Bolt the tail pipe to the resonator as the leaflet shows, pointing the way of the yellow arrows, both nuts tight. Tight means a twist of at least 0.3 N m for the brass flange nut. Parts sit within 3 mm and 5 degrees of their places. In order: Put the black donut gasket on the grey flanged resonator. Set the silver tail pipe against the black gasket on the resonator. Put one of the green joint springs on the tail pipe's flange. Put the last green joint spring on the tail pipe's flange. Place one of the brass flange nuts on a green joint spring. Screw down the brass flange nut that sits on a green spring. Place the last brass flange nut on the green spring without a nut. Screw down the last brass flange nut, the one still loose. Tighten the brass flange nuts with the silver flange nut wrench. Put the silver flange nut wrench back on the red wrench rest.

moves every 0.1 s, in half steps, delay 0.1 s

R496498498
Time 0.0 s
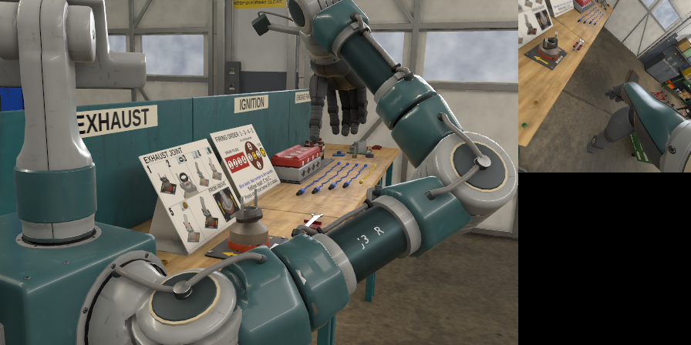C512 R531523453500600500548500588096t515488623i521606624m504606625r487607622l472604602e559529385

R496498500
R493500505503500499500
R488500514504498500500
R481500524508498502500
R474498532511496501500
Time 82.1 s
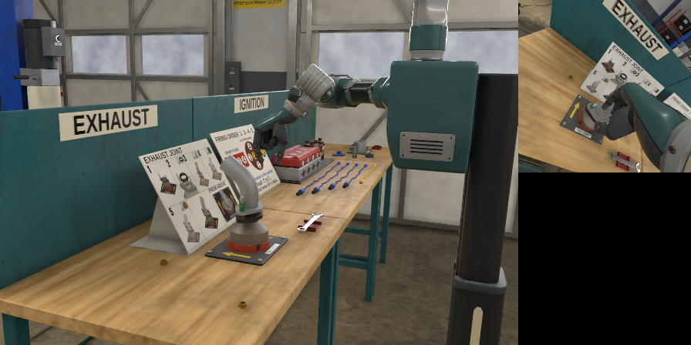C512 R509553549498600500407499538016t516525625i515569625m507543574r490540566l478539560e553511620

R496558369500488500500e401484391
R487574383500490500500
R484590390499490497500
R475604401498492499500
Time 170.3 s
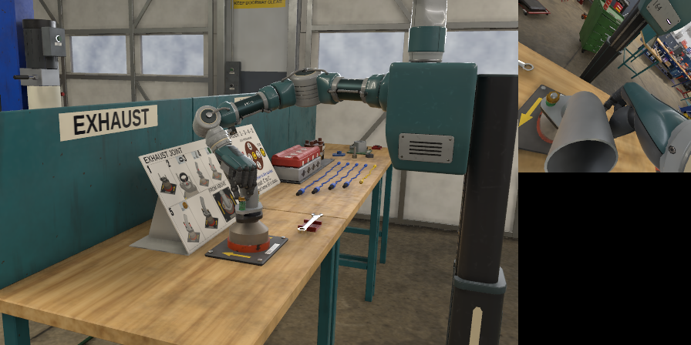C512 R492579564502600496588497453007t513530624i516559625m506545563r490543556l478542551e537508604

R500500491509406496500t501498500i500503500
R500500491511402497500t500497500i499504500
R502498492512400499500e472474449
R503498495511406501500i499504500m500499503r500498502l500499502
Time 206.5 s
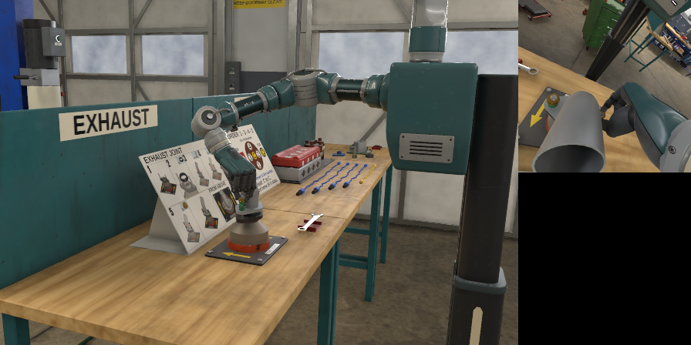C512 R491581564501600510585504448004t517534624i516561625m506545562r490542557l478541551e536508603

R502500496500456496500t500498500i500501500
R500500496501422494500t500498500i500501500
R500500496500402491500t499498500i500502500e464492445
R502498496500400491500t499497500i500502500
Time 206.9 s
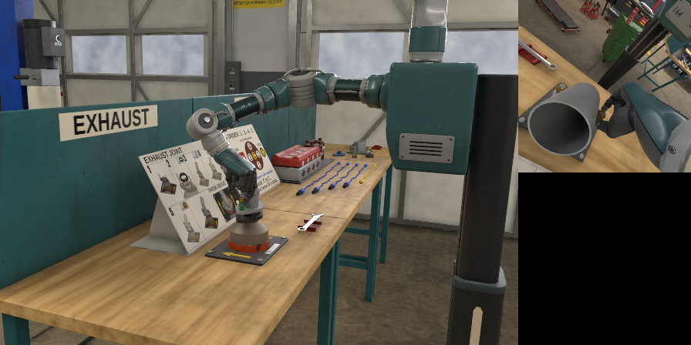C512 R491581564501600509598501482008t516531624i515564625m506545563r491541557l478540552e532508598

R503498499501400489500
R503500499501406489500t500499500
R504500497501438494500t500499500
R502498496501474498500t500499500m500501503r499500503l500500502
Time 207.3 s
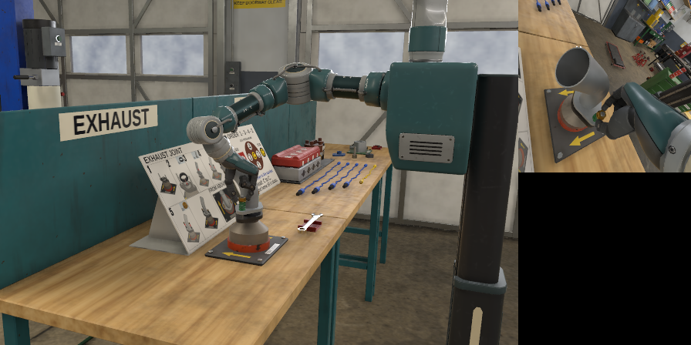C512 R491581564501600510588494547011t516529624i515565625m506545564r491541557l478540552e528505591

Rm500499507r499499504l501499505
Ri500501500m500499504
Rm500499507r500501504
Rr500501503l500500502
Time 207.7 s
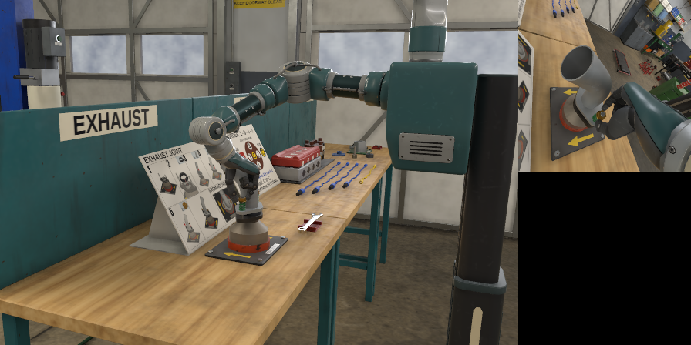C512 R491581564501600510586494551012t516528624i515566625m506544569r490540561l479539557e528504590

Rm500500505r500501503l500500502
R503500499t499499500r500500502
Rr500500502l500500502
R503500499
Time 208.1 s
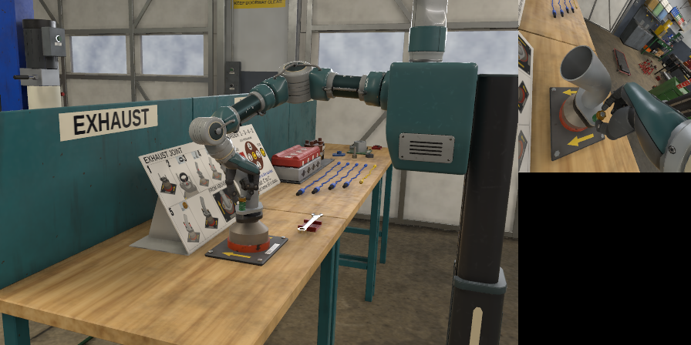C512 R491581564501600510586494551012t515528624i515566625m506544574r490541565l478539559e528504590

Rr500499501
hold
hold
Rt500504500i500497500
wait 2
Rt500503500i500497500
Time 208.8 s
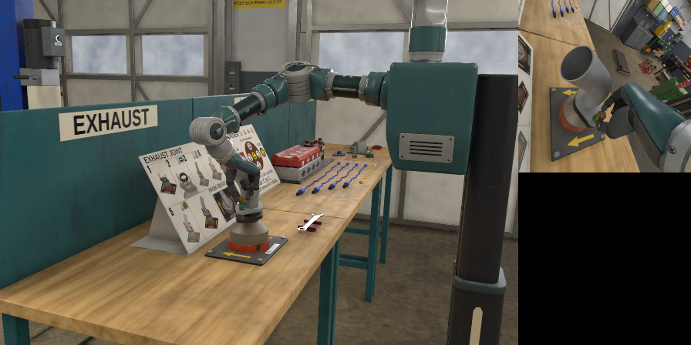C512 R491581564501600510586494551009t515531624i516564625m506544574r490540566l478539560e528504590

Rt500500501i500499500
Rt501508498i501491498m500500499r500500499l501500499
Rt501505498i501495498m500500498r500501498l501500498
Rt501507498i501493498
R502500496499520502500t501507498i501493498m500500498r500501498l500500498
R502500496500556504500t501508498i501492498m500500498r500500498
R501500498501586507500t500509498i501491498m500500498l500500498
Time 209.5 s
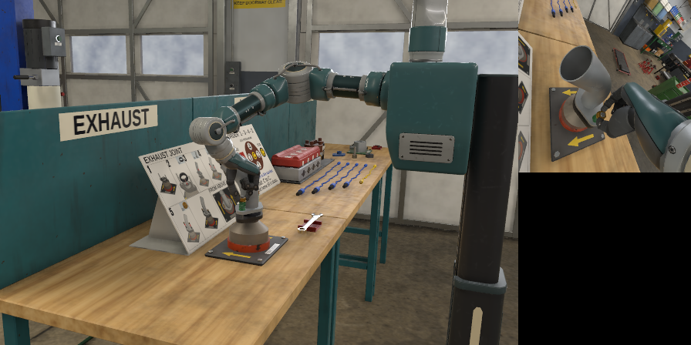C512 R491581564501600510588495547005t515533624i516561625m507544572r490541564l479539558e528504590

R501500498502596510500t501510497i501490497m500500498r500500498e516514529
R501500498502598510500t501511497i501489497
R501500498502598510500t503513496i502488496m500500498l500501499
R501500498501578507500t503514496i502487496r500501499l500501499
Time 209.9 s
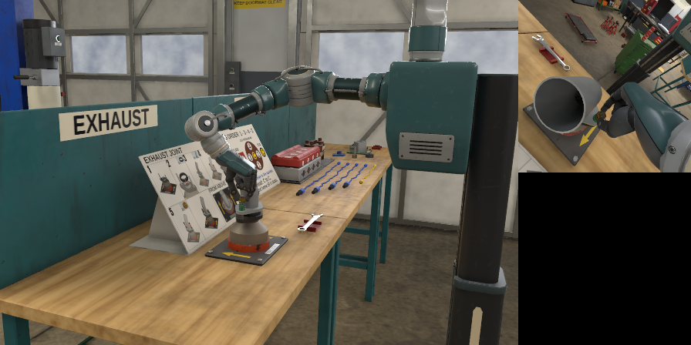C512 R491581564501599510599500486004t514533624i516560625m507544570r490541562l479539556e531507596

R502500496500540504500t503516495i502486495m500500498r500501498l500501498
R500500496t504517495i502485495m500500498
Rt505518494i503484494m500500498r500501498l500500498
Rt504519493i503483493m500500497r499501498l500501498
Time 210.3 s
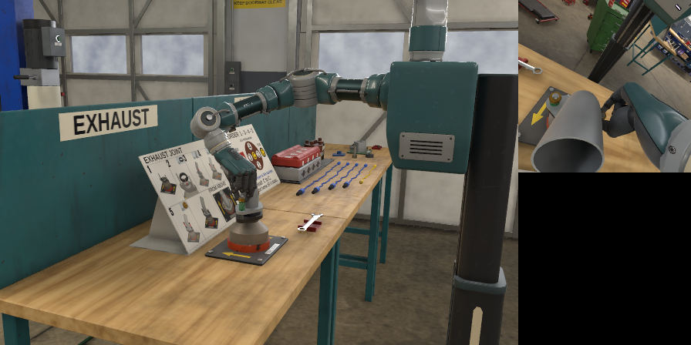C512 R491581564502600510588503453004t514533624i516560625m507544568r490541560l478541554e535508602

Rt503515495i502487495m500500498r500500498
Rt500505499i500495499m500500501r500499500l500500501
R501500498500490500500t499499500i499501500r500499501
R501500498499460497500t500499500i500501500r500500502
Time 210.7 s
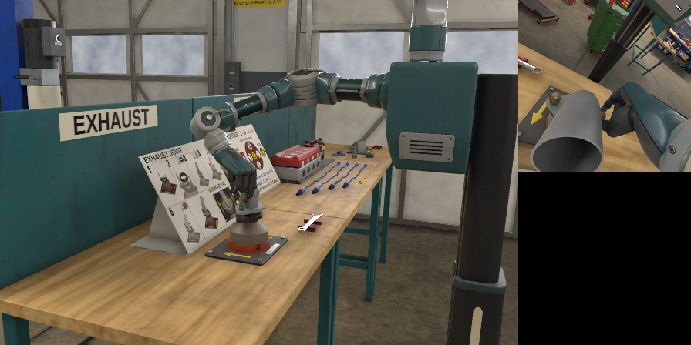C512 R491581564501600510588503454005t514533624i516561625m507544566r490541558l478541553e535508602

R501502498501426494500t500498500i500502500
R502500496500408491500t500498500i500502500
R502498496500404491500t500497500i500502500e475486457
R504498497500406491500
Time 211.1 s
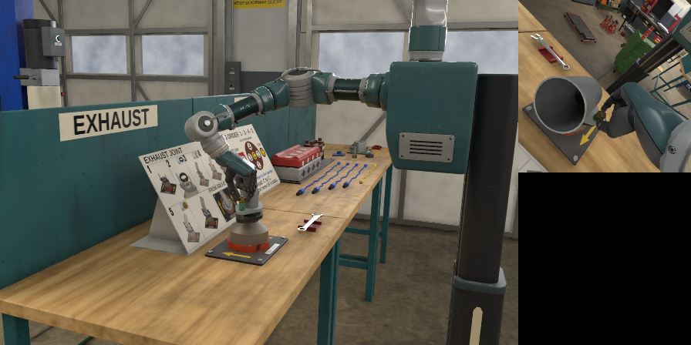C512 R491581564501600509600499502009t514531624i516564625m507544567r490542560l478541554e531508595

R503498499500412491500i500501500
R502498496501442494500t500499500m500500501r500500501l500500501
R502498496501476498500t500499500m500499503r500500502l500500502
Rt501499500m500498504
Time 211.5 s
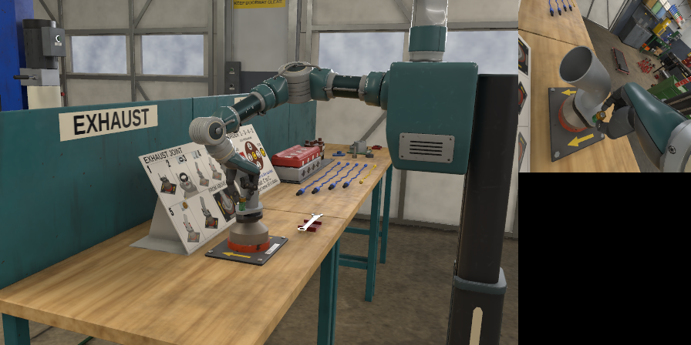C512 R491581564501600510586494550011t514529624i516565625m507544568r490542561l478541555e528504591

R501500498t501499500m500499504r500500502
Ri500501500r500500502l500500502
Rt500505500i500496500m499501503r500499504l501498504
Rt500505500i500496500
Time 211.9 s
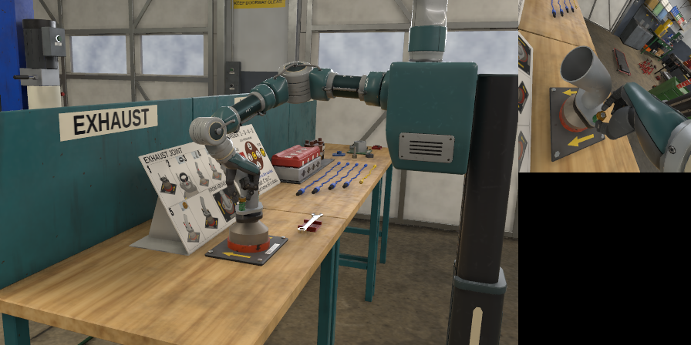C512 R491581564501600510586494551012t515528624i516566625m507543572r490542563l478541557e528504590

Rr500499502l501499502
Rt500503499i500497499
Rt501506498i501494498m500500499r500500499l500500498
Rt501507498i501493498m500500497r500500497
R501500498501524503500t501507498l500500497
R501500498502564505500t501508498i501493498m500500497r500500497
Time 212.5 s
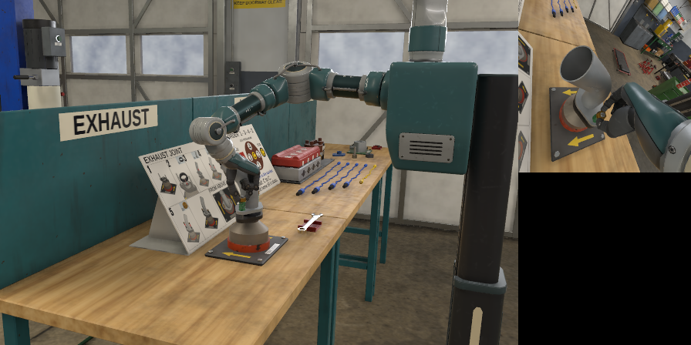C512 R491581564501600510586495551005t515533624i516561625m506543573r490541565l479539558e528504590

R501500498500598509500t501509498i501492498m500500497r500500497l501501497
R501500498501610512500t502510497i501491497m500500497
R501500498501612512500t502511497i501489497m500500497r500501497l501501498
R501500498501612512500t502512496i501488496m500500497l500501498
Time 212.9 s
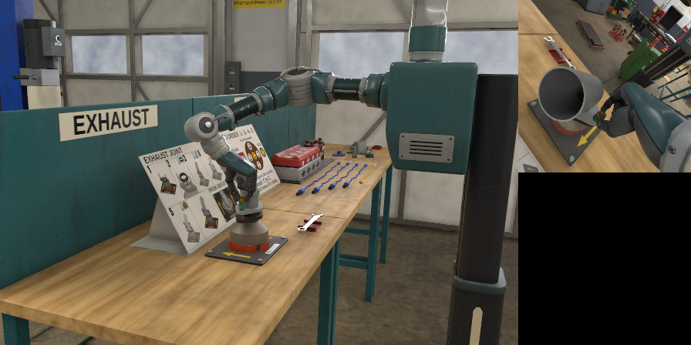C512 R491581564501600510600500496004t514533624i516561625m506544569r490541561l479540555e531508595

R501500498500590509500t503513496i502487496m500501498
R501500498500548504500t503515495i502486495r499501499
Ri502485495e505490507
Rt504517494i502484494m500500499
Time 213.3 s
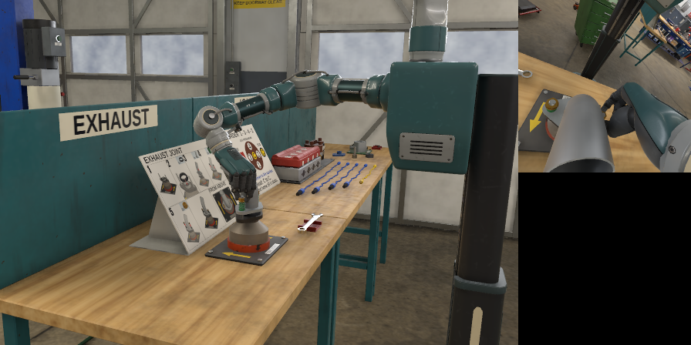C512 R491581565502600510580505440004t514533624i516560625m506544566r490542559l479541553e537509605

Rt504518494i503483494r500500499l500500499
Rt504519493
Rt502515495i502486495m500500499
R501500498502498501500t501505499i500495499m500501500
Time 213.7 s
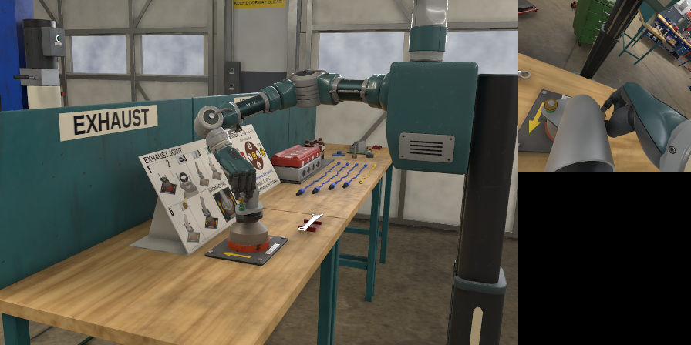C512 R491581564501600509580505440004t515534624i517560625m506544565r490542558l478541553e537508605

R501500498500490500500t500499500i499500500m500500501r500500501l500500501
R499500497499454497500t500498500i500501500m500500501
R499500497499416493500t500498500i500502500e459494445
R500502496501394489500t500497500i500502500
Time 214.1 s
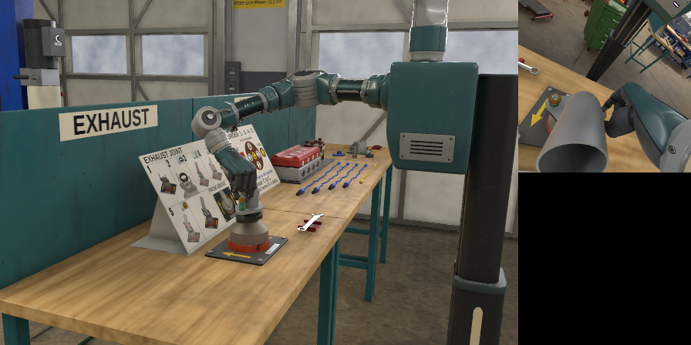C512 R491581565501600509586504450006t515532624i515562625m506545566r490542559l478541553e536508603

R500500496501388489500t500498500
R503498499501388489500i500500499
R503496499500396491500
R504498497501432494500
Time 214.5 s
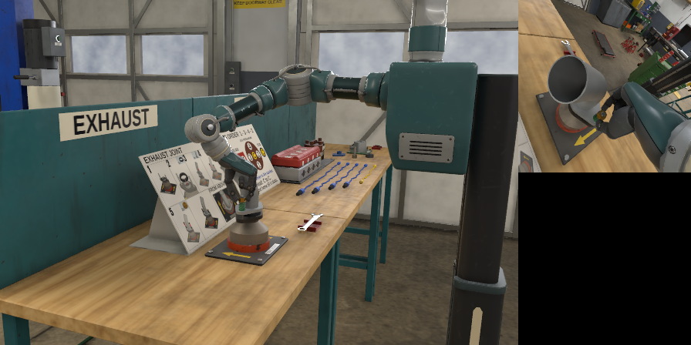C512 R491581565501600510595496532010t514530624i515564625m506545566r490542559l478541554e529506592

Rt501498500i500501500m500500502r500500502l500500502
R501500498501496498500r500498503
Ri499502501m500498505r500498504l501498503
Rr500498503l501498503
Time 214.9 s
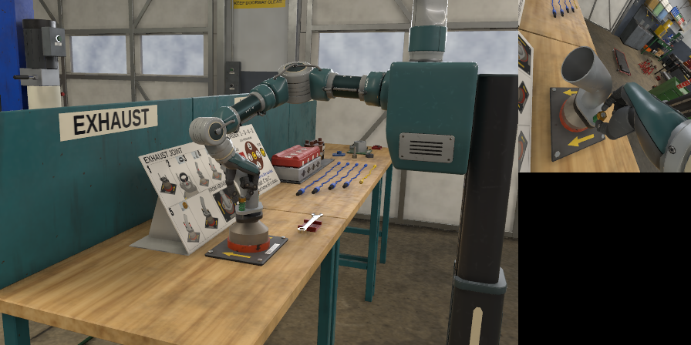C512 R491581565501600510586494551012t515528624i516565625m506544568r490541561l478541555e528504590

R502498496m500499504r500500502l501499503
Rt500504500i501496500m500501504r500501503l500500503
R500498496i501495500
Ri501495500
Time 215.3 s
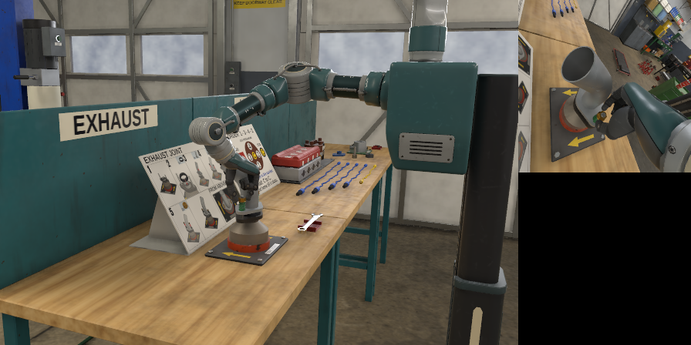C512 R491581565501600510586494551010t515529624i515565625m506543573r490540565l478539559e528504590

Rt500499500i500499500
Rt500509498i501490497m500500499r500500499l501500499
Rt502520493i503479492m500500497r500500497l501500497
Rt503529488i505471486
Rm500500497r500500497
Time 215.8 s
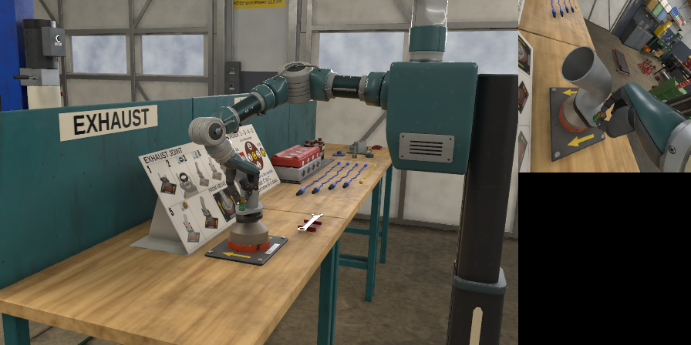C512 R491581565501600510586494551004t515534624i516561625m506544573r490540565l479539559e528504590

R502500496501522503500t503525489i505473487m500500497r500500497l501500497
R502500496501562507500t503524490i504475489m500500497
R502500496502592510500t503522491i504476490m500500497r500500497
R502500496502604510500t503520492i502478491m500500497r500500497l500500498
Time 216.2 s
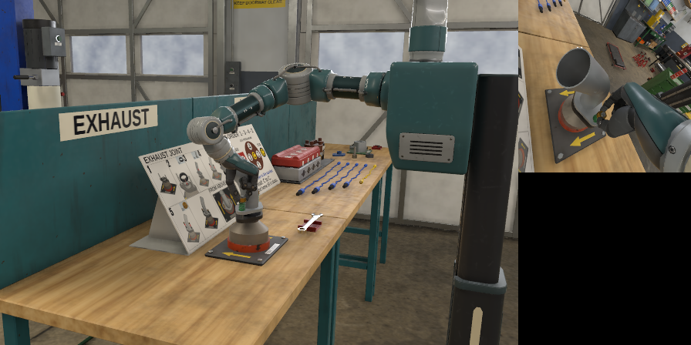C512 R491581564501599510594496534002t515535623i517560625m507544569r490540561l479539555e528506591

R502500496499606511500t504518493i503480492m500500497l500500498
R500500496501606512500t503516495i503483494m500500497r500501497
R500500496500584509500t503514496i503485495m500500497l500501498
R500500496500544504500t502513496i502486496
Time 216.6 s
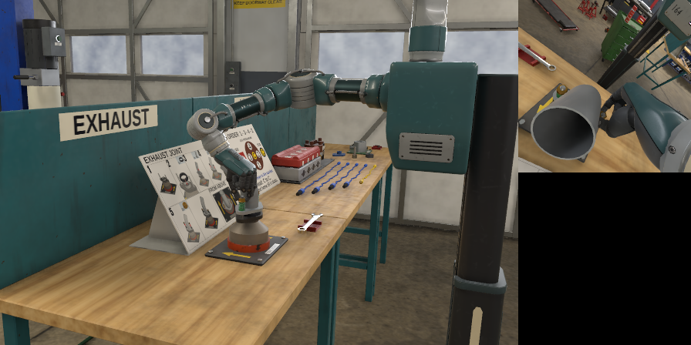C512 R491581565501600510596502471003t515534623i516560625m507544566r490540558l479539553e534509600

Rt502513496i502488496m500501498r499501499
Rt502511496i501490496l500501499
Rt502510497i501491497r499502499
R501500498500500500500t501509497i501492497l500501500
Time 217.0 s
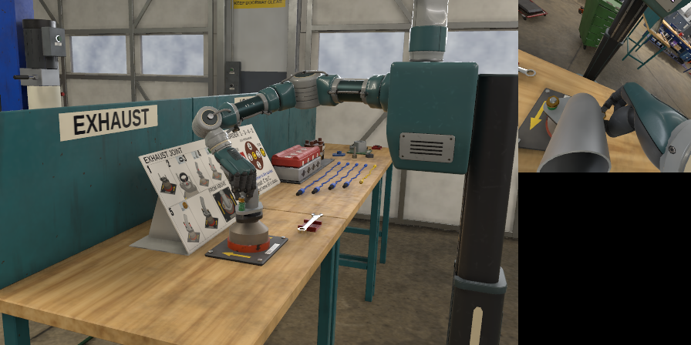C512 R491581564502600510583504445004t515533624i516560625m507545563r490541556l479540551e536509604

Ri501492498l500501500
hold
hold
R502500496500500500500
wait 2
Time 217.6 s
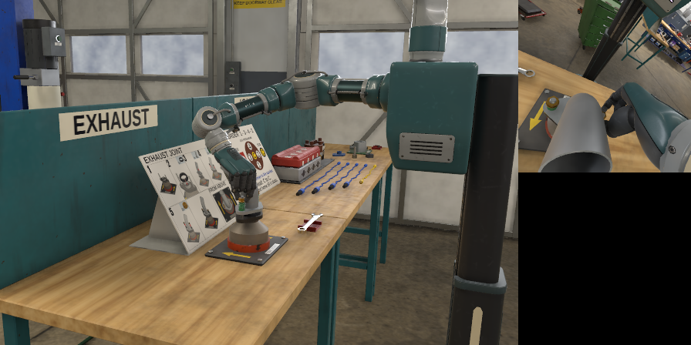C512 R491581564502600509583503444005t515533624i516560625m507545563r490543556l478542551e536509604

hold
Ri501493498
R500500496502496501500t500504499i500497499
R500500496501488503500t500499500i500501500
R500500496501454498500
R500500496501420494500t500498500i500502500
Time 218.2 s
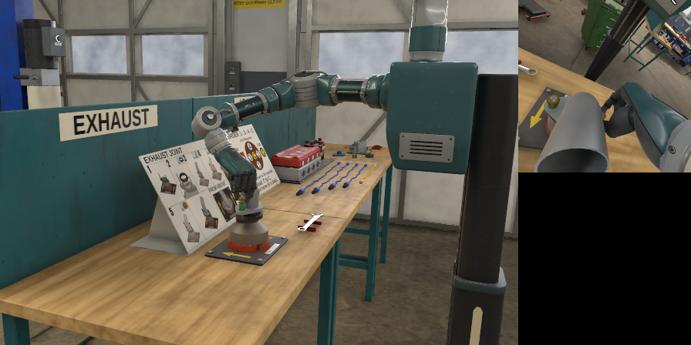C512 R491581564501600509586504450007t516532624i516561625m507545563r490543556l478542551e536509603

R500500496500400491500t500498500i500502500
R499500497498396490500t500497500i500502500
R503498499499396488500t500498500
R503498499501402489500
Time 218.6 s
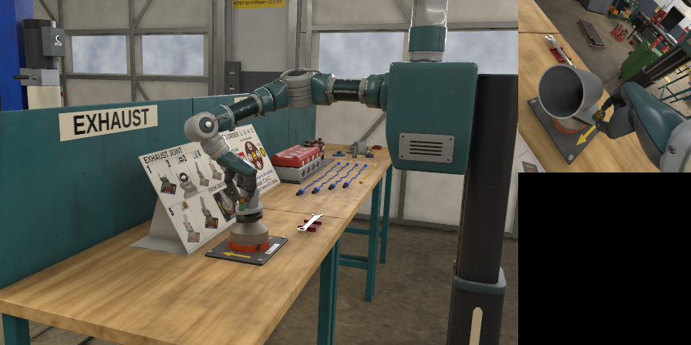C512 R491581564501600509599498516011t515529624i516565625m507545563r490543556l478542551e530508594

R501498498501436494500
R501500498501474498500t500499500i500501500m500499505r500499502l500500502
R501500498m500498507r500498506l501498505
Ri499501500m500499509r500499504l500498503
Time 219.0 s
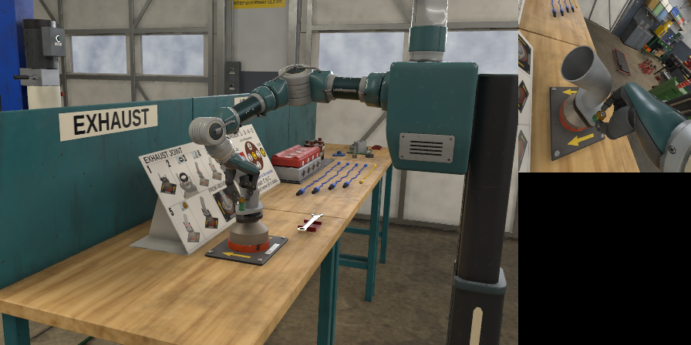C512 R491581564501600509586494551011t515528624i516565625m507544565r490542557l478542552e528506591

Ri499501500r500499503l501498505
Rt500504500i500496500m499501505r500499506l501499505
hold
R501500498
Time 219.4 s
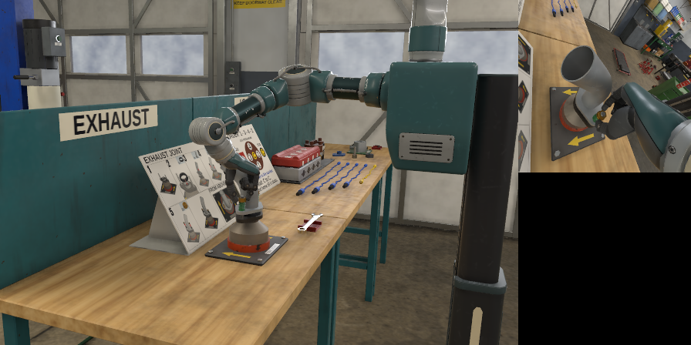C512 R491581564501600510586494551010t515529624i515564625m506544573r490540564l479539558e528506591

Rt500503499i500496499r500500501
Rt501515495i502484494m500500498r500501498l500500498
Rt503527489i505472488m500500497r500500497
R502500496501522503500t502523491i504476490l501500497
R502498496502560505500t503523490i505476489m500500497r500500497l501501497e503508506
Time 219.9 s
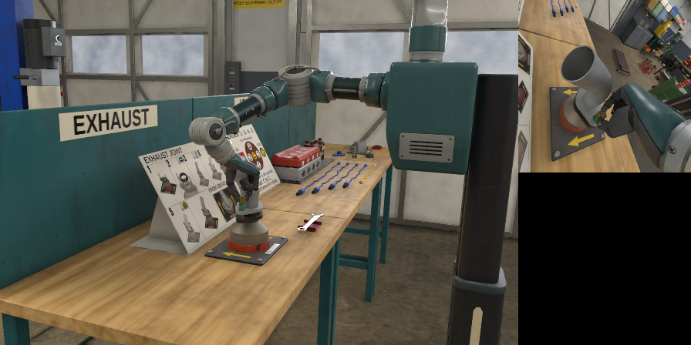C512 R491581564501600510586494551003t516534623i516561625m506544572r490540564l479539558e528506591

R501498498502592510500t503522491i504477490m500500497r500500497
R501500498502604510500t503521492i503478491m500500497l500500498
R502500496501606512500m500500497r500500497l500500498
R500500496499606511500t504522491i504478490m500500497l500500498
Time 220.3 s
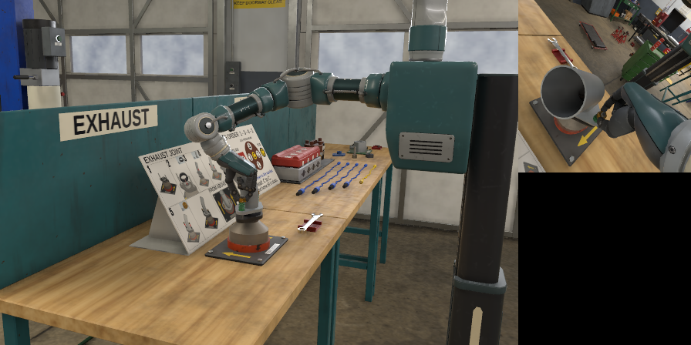C512 R491581565501599510600498508003t514535623i516560624m506544569r490540561l479540555e530508595

R500498496500584509500t505521491i504479491m500500497r500501497l500501498
R500498496500544504500
Rt505520492i503481492m500500497r500501498l500501498
Rt505517494i501487495r500501498
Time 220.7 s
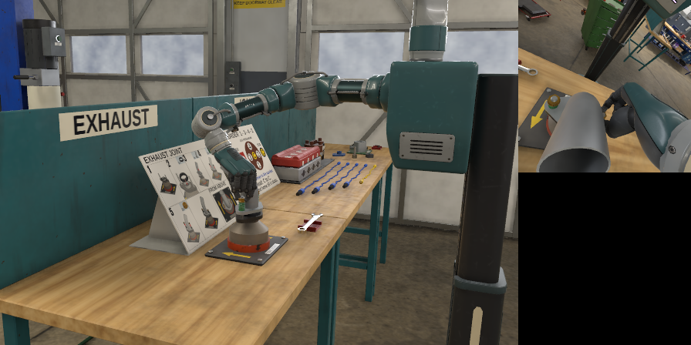C512 R491581565501600510584504446002t514535623i518558624m506544566r490541558l478541553e536510603

R502498496t504519493i501485494m500501498
R502498496500500500500t504520492r500501499l500501499
Rr500502499
hold
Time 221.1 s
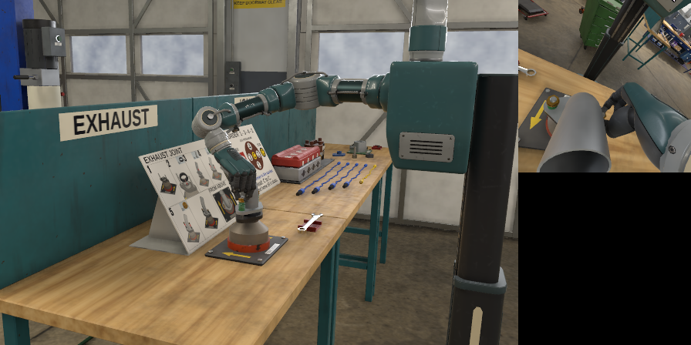C512 R491581564502600510584504445003t515534623i516558624m506545563r490542556l478541551e536510604

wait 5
Rt504520492
R501500498500498500500t502510497i501492498
R499500497500490500500t500499500i500499500
R499500497501456498500i500501500
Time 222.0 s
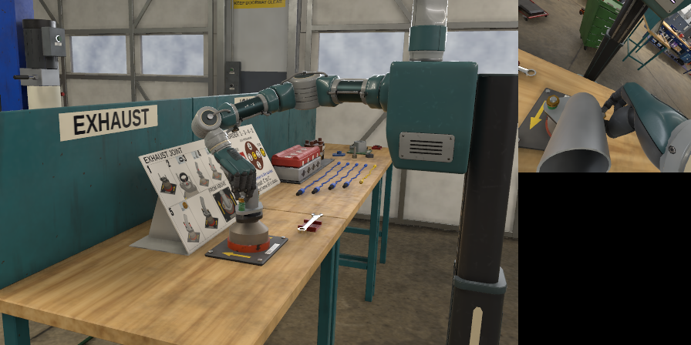C512 R491581564502600509584503446004t515533624i516559624m506545563r490543556l478542551e536510604

R499502497500422496500t500499500i500501500
R499500497500400491500t500498500i500501500
R501500498501396489500i500500499
R503500499501396489500t500498500
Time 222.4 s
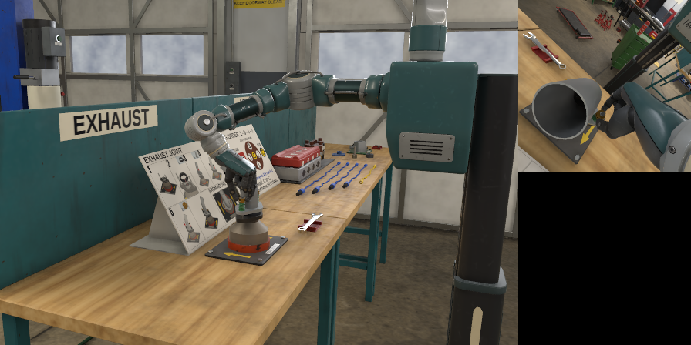C512 R491581564501600509600499497008t515531624i515564625m506545563r490543556l478542551e531510597

R503500499500402491500
R501498498501436494500
hold
R501498498501496498500i501498500
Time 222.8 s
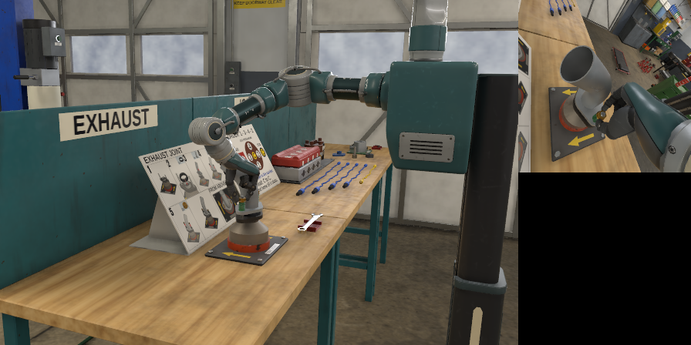C512 R491581564501600510586494550010t515530624i515563624m506545563r490543556l478542551e528507591

R501500498500500500500
hold
Ri500498499
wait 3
Ri499505501m500499506r500498505l501498504
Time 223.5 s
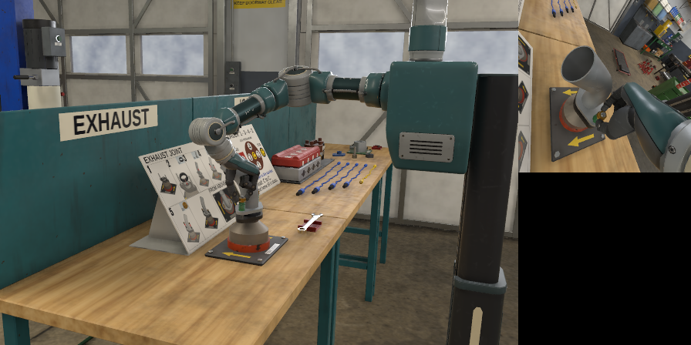C512 R491581564501600510586494550009t515530624i516562624m506545563r490543556l478542551e528507591

Rt500503501i499506502m500498511r500497510l501497509
hold
Rt500500501i500501500
Rt501515495i502483495m500501501r500500501l501500500
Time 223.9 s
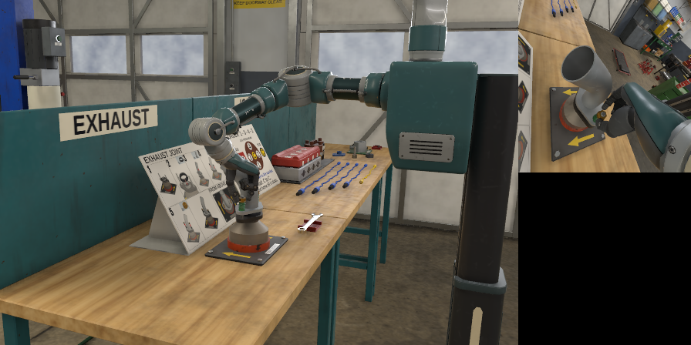C512 R491581564501600510586494550009t515532625i515569626m506543573r490540565l479539559e528507591

Rt502521492i503477492m500500498r500500497l500500498
Rt502519493i503481494m500500497
Rm500500497r500500497l500500497
Rt502518493i503483494m500500497r500501498
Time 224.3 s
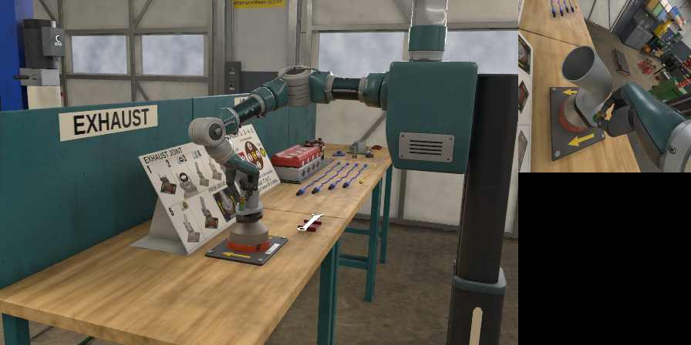C512 R491581564501600510586494551003t515535623i516562624m506543571r490540563l479539558e528507591

R503498499501530503500t502519493i502482494r500501498l501501498
R503500499501570507500t502520492i502481493m500501498
R503500499502598510500t503522491i503480492m500501498r500501498l500501499e514516525
R502498496501606512500t504524490i504478491l500501499
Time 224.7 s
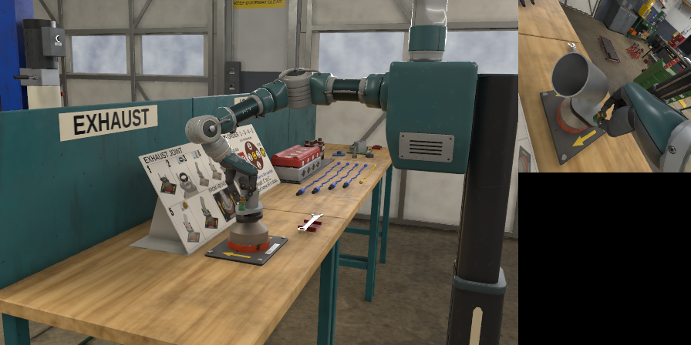C512 R491581565501600510597497522003t514535624i516561624m506544568r490541561l479540555e529508592

R502498496501608512500t505525490i504477491m500500498l500501498
R500500496499606511500t506526489i504477490m500500498r499500498
R500500496501578507500t507527488i505476490m500500498r499501498l500500498
R500500496501538503500m500500498r499501498l500500498
